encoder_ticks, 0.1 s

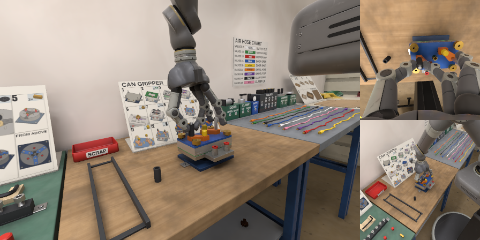R joints -79 41 -48 127 39 41 59, 395 243 123, 1 -5 -100, 27 -96 5, 11, tips 0 -19 175, 30 94 177, 0 15 177, -30 95 176. Torso joints 901. Base. Camera -57 367 241, 96 -19 -22, -21 -98 -6
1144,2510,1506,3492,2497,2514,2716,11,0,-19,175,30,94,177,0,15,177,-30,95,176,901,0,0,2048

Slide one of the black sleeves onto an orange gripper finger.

1145,2511,1507,3492,2499,2513,2716,0,0,-10,171,30,94,177,0,0,172,-30,95,176,901,0,0,2048
